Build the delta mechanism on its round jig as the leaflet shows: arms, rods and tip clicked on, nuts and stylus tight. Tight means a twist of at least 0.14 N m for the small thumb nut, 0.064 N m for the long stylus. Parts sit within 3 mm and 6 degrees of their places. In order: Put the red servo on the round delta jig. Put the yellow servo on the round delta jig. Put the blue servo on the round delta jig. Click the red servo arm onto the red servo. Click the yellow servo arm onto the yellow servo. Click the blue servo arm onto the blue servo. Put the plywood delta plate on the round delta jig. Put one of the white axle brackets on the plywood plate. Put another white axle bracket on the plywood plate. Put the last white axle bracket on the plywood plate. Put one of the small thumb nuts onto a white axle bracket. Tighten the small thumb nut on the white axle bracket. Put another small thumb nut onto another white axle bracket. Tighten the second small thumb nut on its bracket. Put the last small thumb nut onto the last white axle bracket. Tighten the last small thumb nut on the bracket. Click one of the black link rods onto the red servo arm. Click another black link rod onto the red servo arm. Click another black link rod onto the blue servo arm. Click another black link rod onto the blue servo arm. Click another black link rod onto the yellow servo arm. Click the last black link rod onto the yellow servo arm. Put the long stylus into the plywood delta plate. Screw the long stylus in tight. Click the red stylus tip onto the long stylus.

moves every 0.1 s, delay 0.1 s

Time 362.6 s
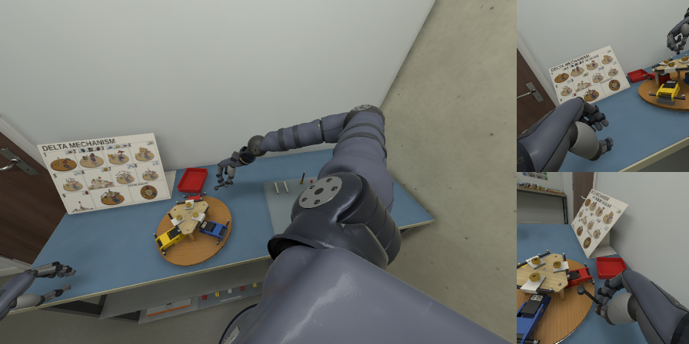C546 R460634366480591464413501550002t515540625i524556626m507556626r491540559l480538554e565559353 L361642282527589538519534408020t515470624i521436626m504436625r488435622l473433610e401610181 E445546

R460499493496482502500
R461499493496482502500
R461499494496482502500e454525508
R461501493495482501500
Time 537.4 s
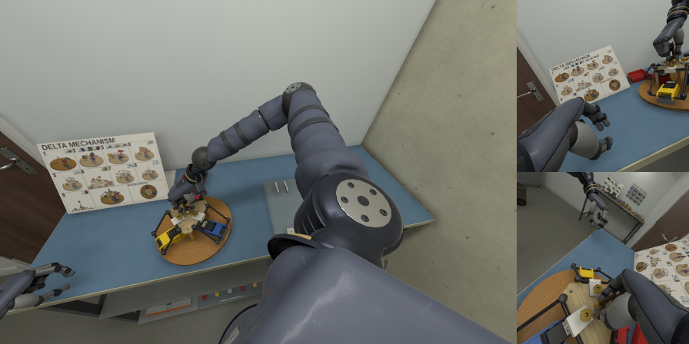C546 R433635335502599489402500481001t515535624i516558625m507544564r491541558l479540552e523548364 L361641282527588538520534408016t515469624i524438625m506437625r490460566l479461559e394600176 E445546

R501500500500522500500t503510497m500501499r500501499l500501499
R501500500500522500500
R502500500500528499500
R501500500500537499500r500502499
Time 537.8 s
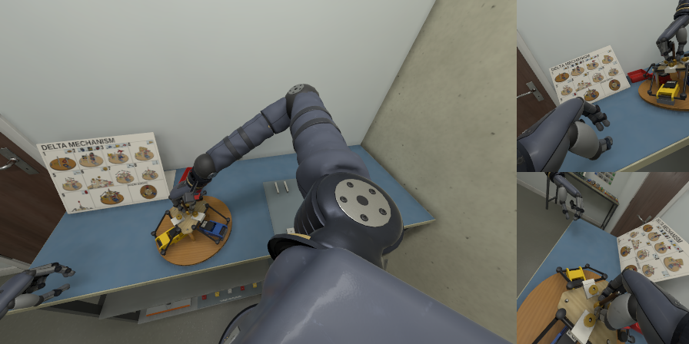C546 R433635335499599489401500513002t515535624i516559625m507545563r490542556l478541551e525552364 L361641282527588538520534408016t515469624i524438625m506437625r490460566l479461559e394600175 E445546

R501500500501544500500e482517499
R501500499501548500500
R501500499501550500500e459512496
R501500499500551500500
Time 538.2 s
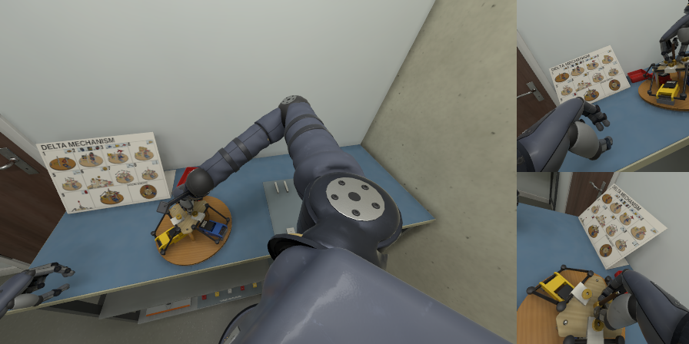C546 R433634335493599492427500568002t515535624i516558625m507545563r490543556l478542551e519559364 L361640282527588538520534408016t515469624i524438625m506437625r490460566l479461559e394600175 E445546

R500500499500552499500
R500500499500552498500e453517486
R500499498501551498500
R500500498501551499500e463518483
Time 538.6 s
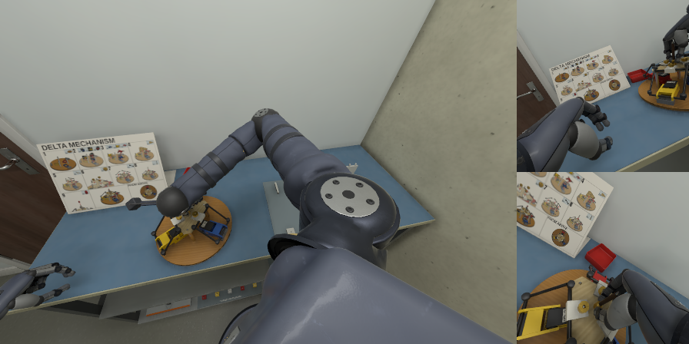C546 R433635335489599498494501600003t515534624i516558625m507545563r490543556l478542551e500566360 L361641282527588538520534408016t515469624i524438625m506437626r490460566l479461559e394600176 E445546

R500500498500543499500e470510485
R500499499500524499500
hold
hold
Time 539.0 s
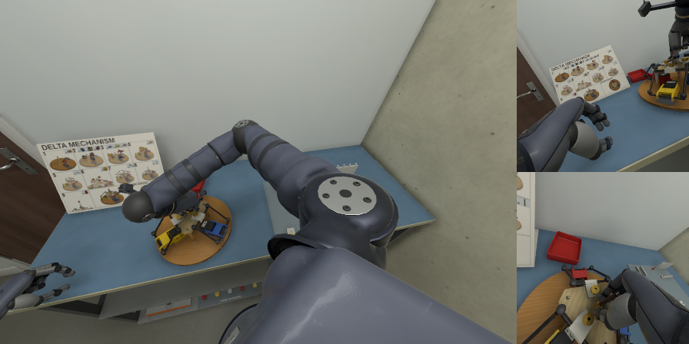C546 R433635335490599506550500587003t515534624i516558625m507545563r490543556l478542551e489570354 L361641282527588538520534408016t515469624i524438625m506437625r490460566l479461559e394600175 E445546

R501499500499500499500t503510497i501492497
Rt501504499i500497499
R500499500t499500500i500501500
Rt500498500i500502500
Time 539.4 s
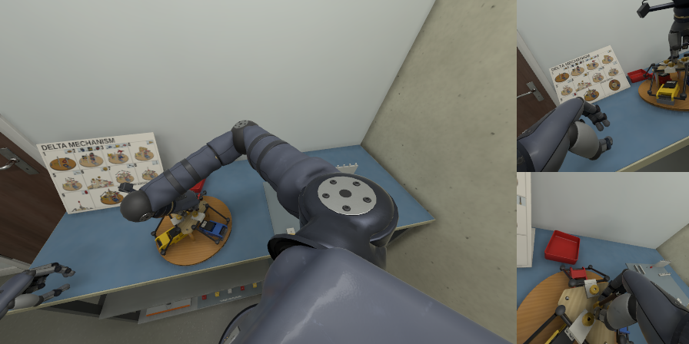C546 R433635335491599505551500586003t515534624i516558625m507545563r490543556l478542551e488570354 L361641282527588538520534408016t515469624i524438625m506437625r490460566l479461559e394600175 E445546

Rt500497500i500503500
hold
Ri500501500
Ri499501500m500500502r500499502l501498502
Ri499501500m500498507r500498506l501498506
R500497500m500499505r500498504e498495500
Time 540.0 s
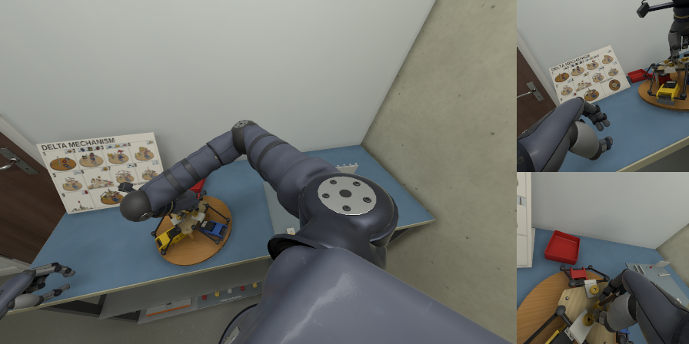C546 R433634335491599505551500586008t515531624i516562625m507545563r490543557l479540552e488570354 L361641282527588538520534408016t515469624i524438625m506437625r490460566l479461559e394600175 E445546

R500494500500499500500e498490501
R500495500500483500500m500500502r500500502e505481506
R501498501500463500500l500500502e520478513
R501499501500452500500r500500502
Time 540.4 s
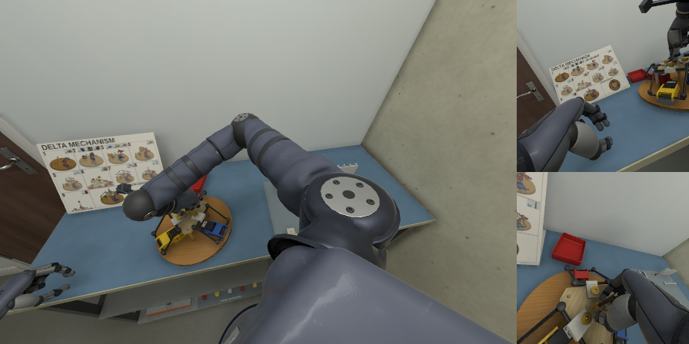C546 R433633335490599503535500594008t515531624i515563625m507544569r490541561l479540557e489566355 L361641282527588538520534408016t515469624i524438625m506437625r490460566l479461559e394600176 E445546

R501500501500450501500m499500502r500500502l500500502
R501500502500449501500m499500502
R500499502500449500500r500500502
R499499501500449500500m500500502e548487509
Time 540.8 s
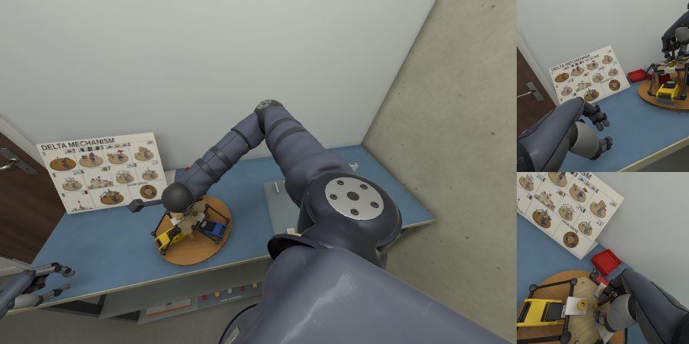C546 R433633335491599496461500592008t515531624i515563625m506543571r490541564l479539559e504560361 L361641282527588538520534408016t515469624i524438625m506437626r490460566l479461559e394600175 E445546

R499500500499449501500m500500502r500500502
R499499501499452501500m500500502r500499501
R500499501499454500500m500500502e523483501 Le501500500
R499500501499461501500r500499501
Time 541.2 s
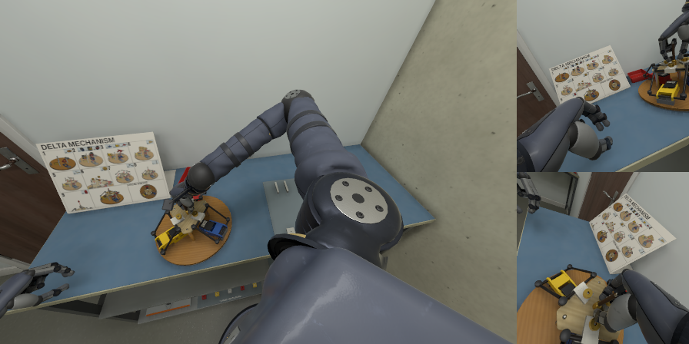C546 R433632335497600491409501542007t515531624i515563625m506543573r490541565l479539559e523554364 L361640282527588538520534408016t515469624i524438625m506437625r490460566l479461559e393600175 E445546

R498500502499472501500
R499500501499478501500
R500500500500480500500e489480498
R500500501500481500500
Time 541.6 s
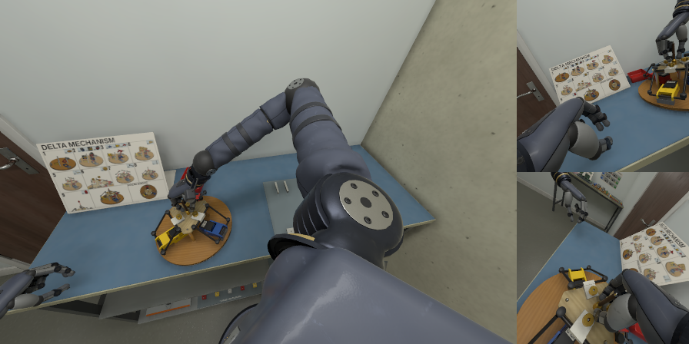C546 R433633335500599489400500500007t515531624i515563625m506543574r490540566l479539559e524547364 L361641282527588538520534408016t515469624i524438625m506437626r490460566l479461559e394600175 E445546

R499499501500480500500e495497500
R498499501500479500500e503517502
R500500500500478500500e505526502
R500500499500477501500e504528502 Le499499499
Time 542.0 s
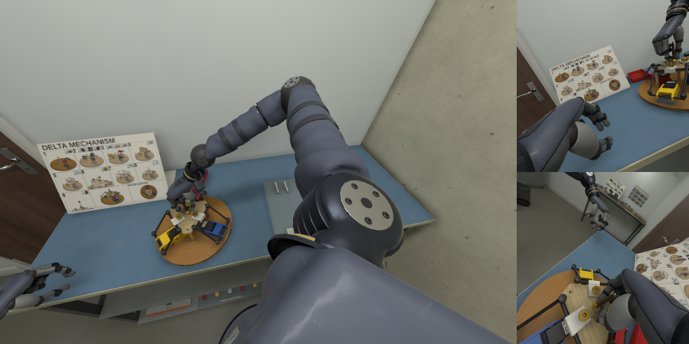C546 R433633335504599490404501470007t515531624i515563625m506543574r490540566l479539559e522546364 L361641282527588538520534408016t515469624i524438625m506437625r490460566l479461559e394600176 E445546

R500499499500477501500e500527501 Le500496499
R500500499500468500500e490528499
R499501499500457500500
R498500499499451500500
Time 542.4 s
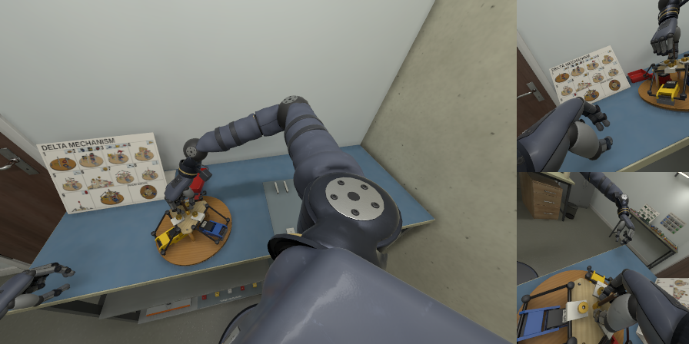C546 R433633335507599493426500433007t515531624i515563625m506543574r490540566l479539559e521558364 L360641282527588538520534408016t515469624i524438625m506437625r490460566l479461559e393600175 E445546

R499500499500449500500
R500500498500449500500e453505490
R500500498501449500500
R500499499501449500500e453499484
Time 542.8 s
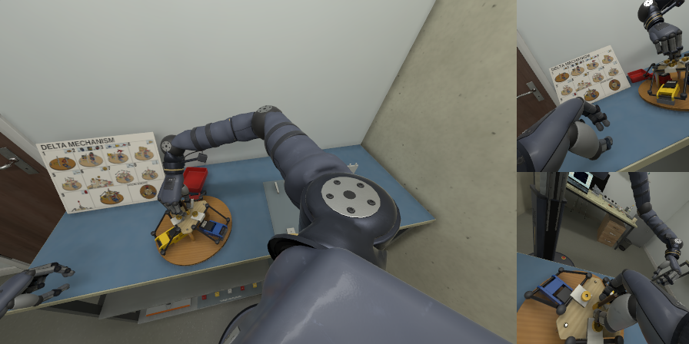C546 R433632335510599498492499400007t515531624i515563625m506543574r490540566l479539559e504563361 L361640282527588538520534408016t515469624i524438625m506437625r490460566l479461559e394599175 E445546

R500500499501450500500e457493483
R500502500501466499500
R500504501501486499500
R501503502
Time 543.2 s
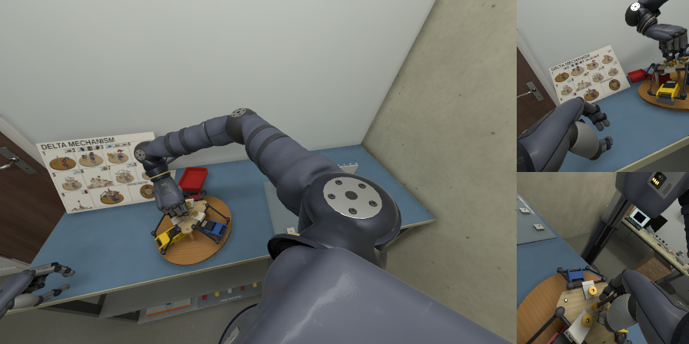C546 R433633335509600504548499412007t515531624i515563625m506543574r490540566l479539559e488562355 L361641282527588538520534408016t515469624i524438625m506437625r490460566l479461559e394600175 E445546

R502502501
R501500500501500500500
R500500500
Rt501502500i500498500
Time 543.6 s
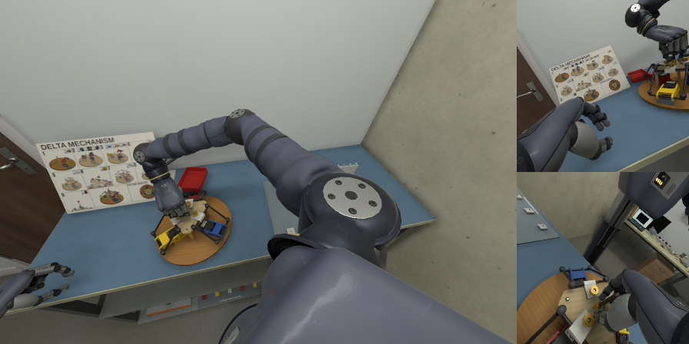C546 R433633334509599505549500413007t514531624i515563625m506543574r490540566l479539559e486563354 L361640282527588538520534408016t515469624i524438625m506437625r490460566l479461559e393600175 E445546

R500501501t501504500i501495500
R500502501
R500502500t500504500i500495500
R500501500500501500500t500501499i500498499
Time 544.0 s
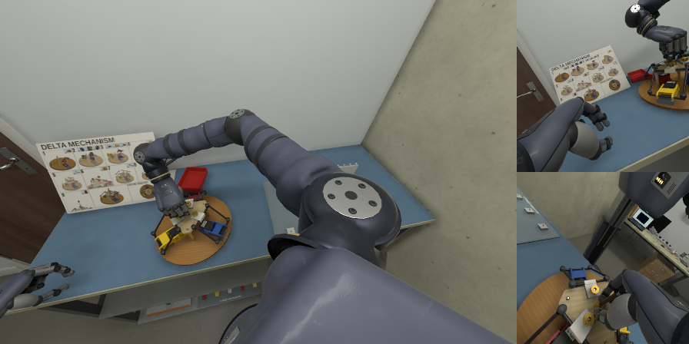C546 R433634335509599505549500413003t515533624i516560626m506543574r490540566l479539559e486563354 L361640282527588538520534408016t515469624i524438625m506437625r490460566l479461559e393600175 E445546

R500501500500517500500t501505498i501494498m500500499r500500499l500500499
R500502501500537500500t501510497i502490496m500500497r500500497l500500497e529500513
R500501502500548500500t501511497i502490497
R501500502500551500500m500500497r500500497l501501497e543498515
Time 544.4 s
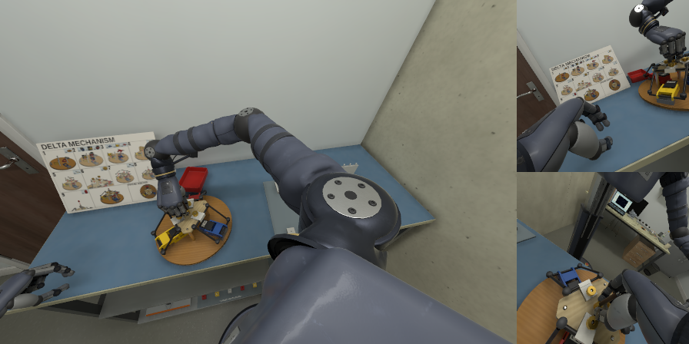C546 R433634335511599502515500401002t514534624i516558625m506543572r491540564l479540557e492563357 L361640282527588538520534408016t515469624i524438625m506437625r490460566l479461559e394599175 E445546

R501500502500551500500m500500497r500500497l501501498
R501501502500551501500t503509497i501490496m500500497l501501498e546493511
R501501501500550501500m500500497r500500497l500500498
R501500501500549501500
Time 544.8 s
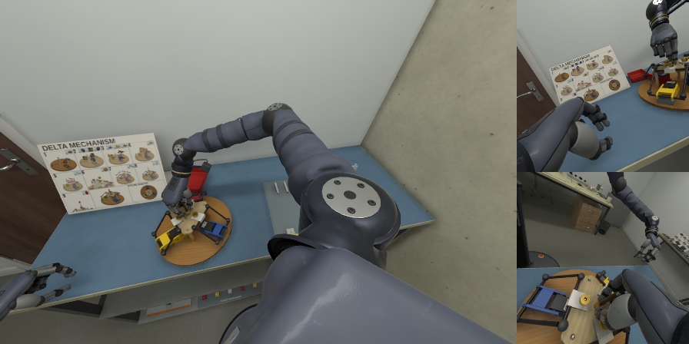C546 R433635335509599494443501418001t514535624i517559625m506544569r491540561l479541555e511562363 L361641282527588538520534408016t515469624i524438625m506437625r490460566l479461559e394600176 E445546

R501500501500542500500m500500497r499500497l500500498e526482503
R501500501500532500500
R501500501500526501500e507481500 Le500500499
R501500501500524501500t503509498m500500497r500501498l500501498
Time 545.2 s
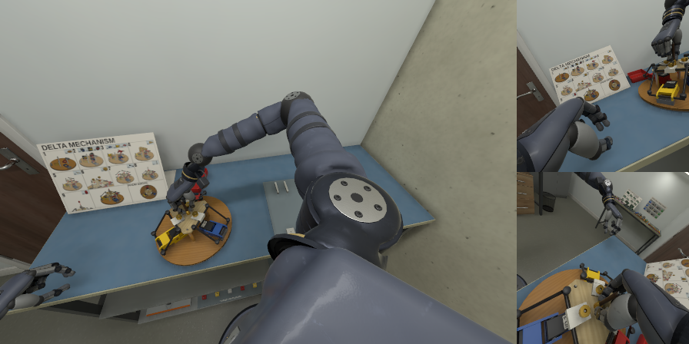C546 R433635335505599490408501462001t515535623i516559625m506544566r490540558l479541553e523555364 L361641282527588538520534408016t515469624i524438625m506437625r490460566l479461559e394600175 E445546

R501500500500523500500e498483499
R501500500500523499500
R501500500500523499500i501490497m500501499r500502499
R501500500500523500500
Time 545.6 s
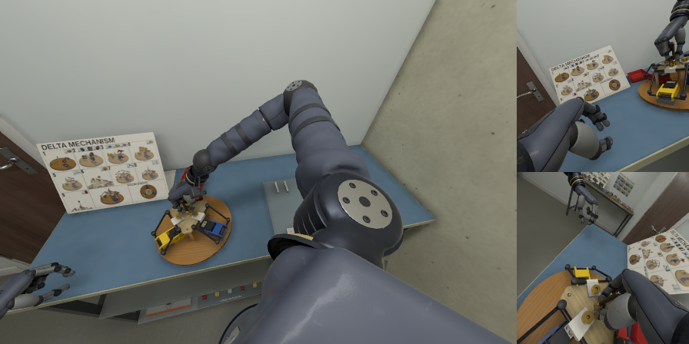C546 R433634335501599489400501495001t515535624i516559625m507544563r490541556l478542551e524548364 L361641282527588538520534408016t515469624i524438625m506437625r490460566l479461559e394600175 E445546

R501501500500524500500
R501501500500532500500
R501501500500540500500e492517500
R501500500501546500500
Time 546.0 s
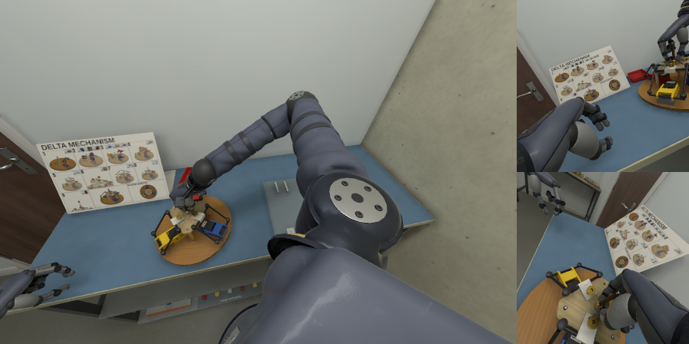C546 R433634335497599490407501537002t515535624i516559625m507545563r490542556l478542551e526555364 L361641282527588538520534408016t515469624i524438625m506437625r490460566l479461559e393600175 E445546

R501500500501549500500
R501501499500551500500e456515494
R501501499500551500500
R500500499500551499500e452515488
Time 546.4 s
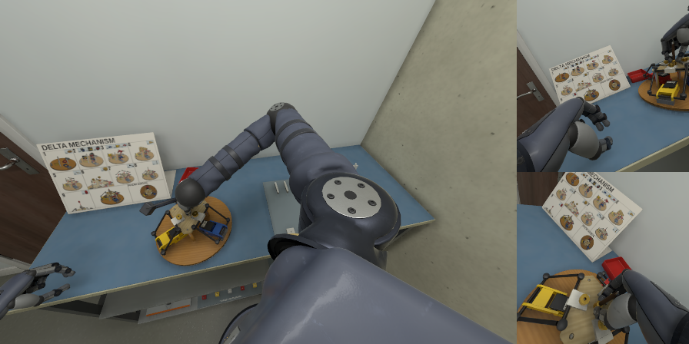C546 R433635335490599495456500590002t516534624i516558625m507545563r490542556l478542551e513562363 L361641282527588538520534408016t515469624i524438625m506437625r490460566l479461559e394600175 E445546

R500500499500551498500
R500500499500551498500e459518483
R500501498500551499500e464514483
R500500499500536499500
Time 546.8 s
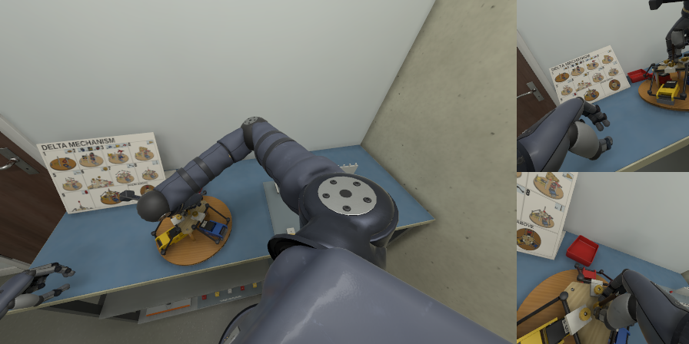C546 R433634335489599503530501595002t515534624i516558625m507545563r490542556l478542551e495569357 L361641282527588538520534408016t515469624i524438625m506437626r490460566l479461559e394600175 E445546

R500500499500516499500
hold
hold
hold
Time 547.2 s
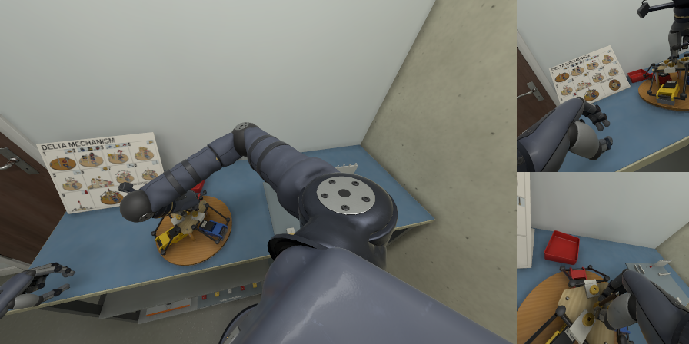C546 R433634335491599505551500586002t515534624i516558625m507545563r490542556l478542551e489572354 L361641282527588538520534408016t515469624i524438625m506437626r490460566l479461559e394600175 E445546

Rt501511496r500501500
hold
R501501500
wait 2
Rt501507498i501494498
R501500500t500502500i500499500
Rt500499500i500501500
Rt500498500i500502500
R500500500i500502500
Rt500499500
R500499500e498495500
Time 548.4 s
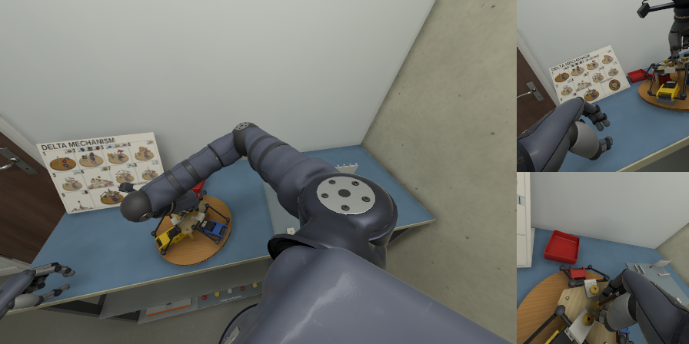C546 R433635335491599505551500586006t515532624i516560625m507545563r490543556l478542551e489572354 L361641282527588538520534408016t515469624i524438625m506437625r490460566l479461559e394600175 E445546

R500495500e498491501
R500493500500493500500e500485503
R500496501500475500500i500501500m500500502r500499502l500499501e511480509
R500498502500458500500i500502500m500499505r500497503l500499503e522478513
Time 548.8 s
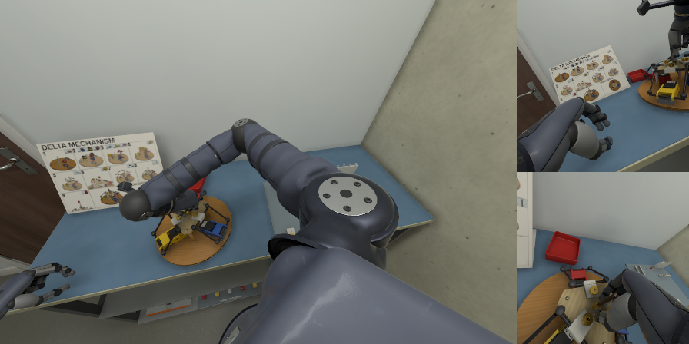C546 R434633335491599505548500588006t515531624i516561625m507545563r490543556l478542551e489568354 L361641282527588538520534408016t515469624i524438625m506437625r490460566l479461559e394600175 E445546

R501499501500450500500t500499500m500499504r500498506l500498506
R501500501500449501500i499501500m500499507r500500504
R501500501500450501500m500500504r500500503l500499502
R500499501500450500500m500501504r500500502l501500502
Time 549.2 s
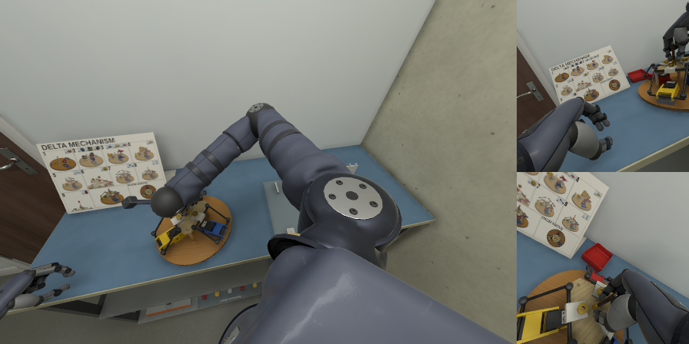C546 R433633335490599498481500598007t515531624i516563625m507543568r490541561l478539556e502561361 L361641282527588538520534408016t515469624i524438625m506437625r490460566l479461559e394600175 E445546

R499499501499449500500m500500502
R499500501499450501500m500500502r500500502e542487504
R499500501499453501500m499500502r500500502l500500502
R499500501499456500500m499500502
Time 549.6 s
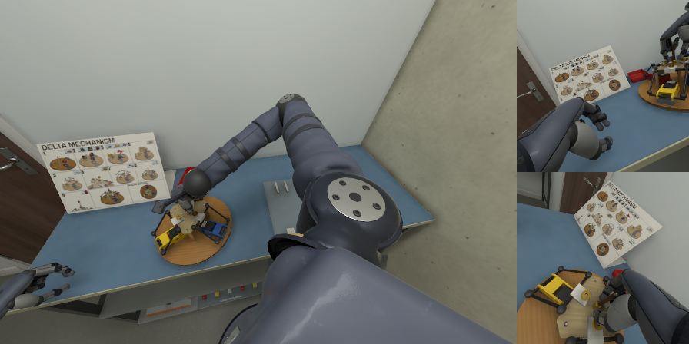C546 R433633335495600492419501558007t516531624i515563625m507543572r490541563l479539558e521556364 L361641282527588538520534408016t515469624i524438625m506437625r490460566l479461559e393600175 E445546

R499500502499465501500r500500502
R499500502499474501500t498498501e498484499
R499500501500478501500m500500501
R499499501500480500500t498497501
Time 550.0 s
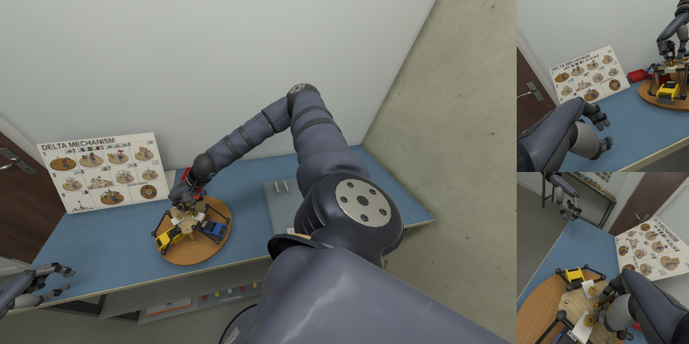C546 R433633335500599489400501508006t516532624i515563625m506543574r490541566l479539559e525549364 L361641282527588538520534408016t515469624i524438625m506437625r490460566l479461559e394600175 E445546

R500500501500480500500
R499500501500479500500t500499500e499507501
R499500500500478500500e504523502
R500500500500477500500e504527502
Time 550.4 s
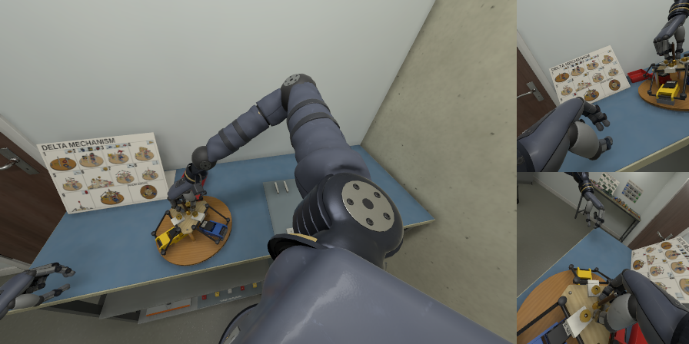C546 R433633335503599490403501477008t514530625i515563625m506543574r490541566l479539559e522547364 L361641282527588538520534408016t515469624i524438625m506437625r490460566l479461559e394600176 E445546

R500500500500477501500e501526500
R499499499500471500500e493528499
R499500499500459500500
R499500499499452500500
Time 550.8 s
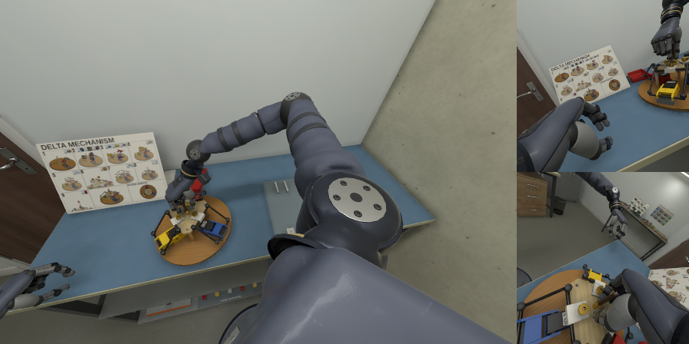C546 R433633335506599492418501443008t515530625i515563625m506543574r490541566l479539559e521558364 L361641282527588538520534408016t515469624i524438625m506437625r490460566l479461559e393600175 E445546

R499500498499449500500
R499500498500449500500e453507490
R500500498500449500500
R500500499501449500500e453499485
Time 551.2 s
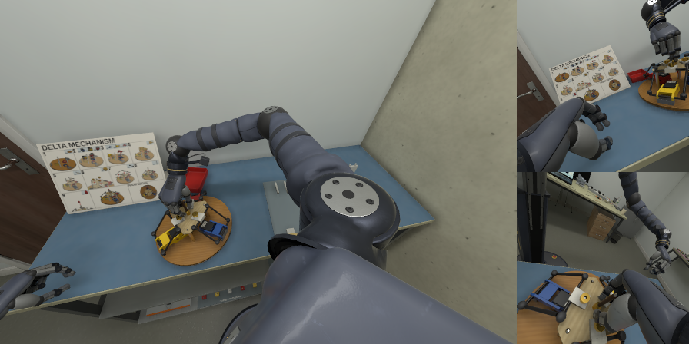C546 R433633335510599497477499403008t515530625i515563625m506543574r490541566l479539559e505565361 L361641282527588538520534408016t515469624i524438625m506437625r490460566l479461559e394600175 E445546

R501501499501449500500e456494484
R500501500501460500500
R500503501502480499500t500501500
R501504501
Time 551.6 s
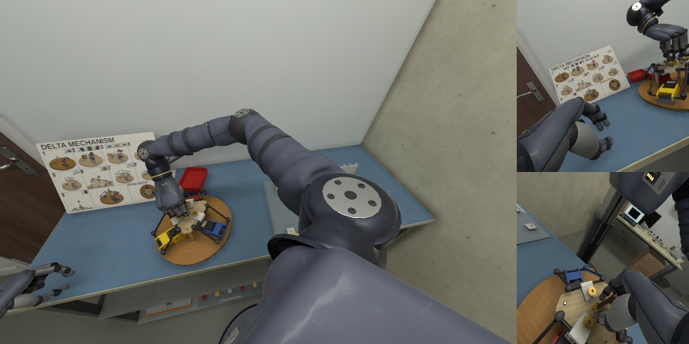C546 R433633334509600503545499411008t515530625i515563625m506543574r490541566l479539559e488563355 L361641282527588538520534408016t515469624i524438625m506437625r490460566l479461559e394599175 E445546

R501502501501500500500
hold
R500500501
Rt501499500
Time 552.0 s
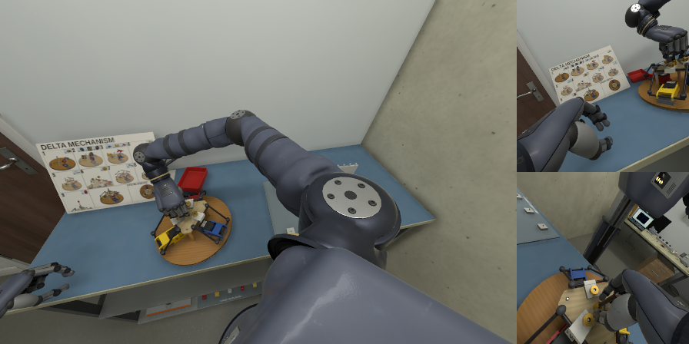C546 R433634334509599505549500413007t514531624i515563625m506543574r490541566l479539559e487563354 L361640282527588538520534408016t515469624i524438625m506437626r490460566l479461559e393599175 E445546

hold
Rt501504500i501496500
R501501500t501505500i501495500
R501502500
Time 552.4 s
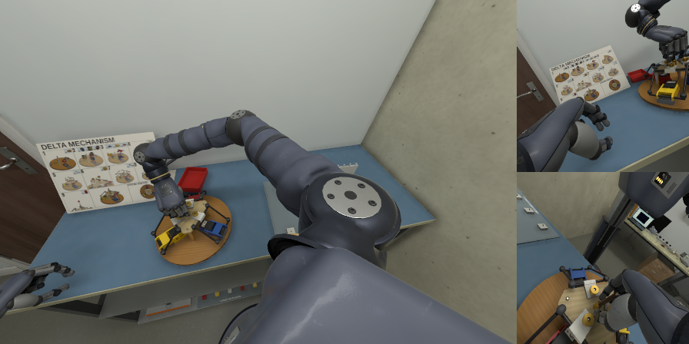C546 R433634335509599505549500413007t515531624i515563625m506543574r490541566l479539559e487563354 L361640282527588538520534408016t515469624i524438625m506437625r490460566l479461559e394599175 E445546

R500502500t500500499i500495500
R500502500500503500500t500504499i500497499
R500501500500521500500t501508498i501493498m500500498r500500498l500500499e515499507
R500501501500540500500t501513497i502490496m500500497r500500497l501500497
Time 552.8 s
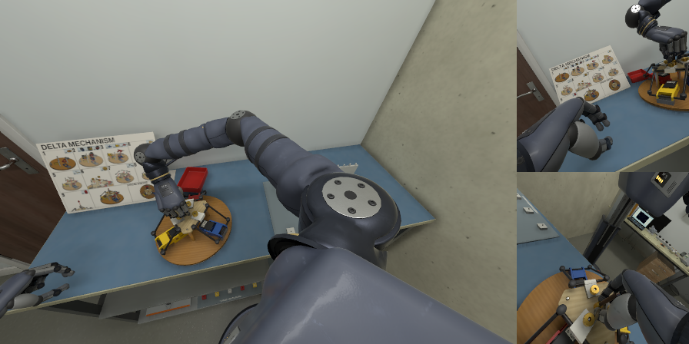C546 R433634335509599505547500412003t515533624i516559626m506543574r490541566l479539559e487564355 L361640282527588538520534408016t515469624i524438625m506437625r490460566l479461559e393599175 E445546

R500501502500549500500t501513496e541498516
R501501502500551500500i501489496m500500497r499500497
R501501501500551501500m500500497r499500497l500500498
R500501501500550501500t503511497m500500497l500500498e548492510
